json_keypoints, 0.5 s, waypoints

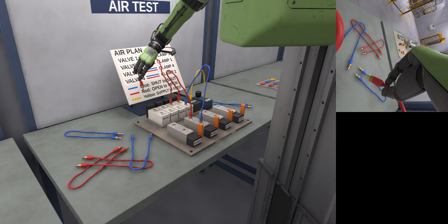R 266 -645 1096, 50 -13 -86, 34 94 6, 0, tips 20 37 125, 22 57 127, 6 33 91, -11 44 113. Base. Camera 303 397 1361, -15 -91 -39, -99 16 0
{"arm": {"points": [206.2, -629.6, 1199.0, 262.7, -654.1, 1095.5, 269.5, -635.4, 1096.7], "thumb": [20.4, 37.1, 125.4], "index": [21.6, 57.4, 126.6], "middle": [5.5, 33.3, 91.3], "ring": [-10.5, 44.2, 113.1]}, "base": [0.0, 0.0, 0.000]}

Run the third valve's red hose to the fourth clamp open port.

{"arm": {"points": [175.2, -638.9, 1210.5, 251.5, -658.7, 1119.4, 253.9, -638.9, 1119.3], "thumb": [20.0, 40.7, 124.5], "index": [21.4, 54.9, 125.6], "middle": [5.6, 33.2, 91.3], "ring": [-10.5, 44.1, 113.0]}, "base": [0.2, 0.0, 0.000]}
